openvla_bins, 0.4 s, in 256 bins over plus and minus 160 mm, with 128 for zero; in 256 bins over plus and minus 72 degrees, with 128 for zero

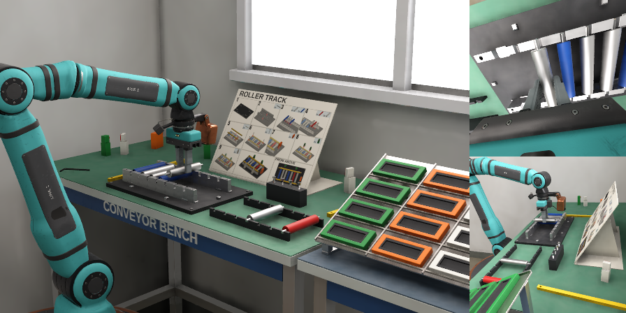R -154 35 2275, 1 97 25, -71 -17 68, 24. Base. Camera 1508, -1 -97 -25

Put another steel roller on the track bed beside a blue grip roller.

128 134 129 128 128 128 0 128 128 128
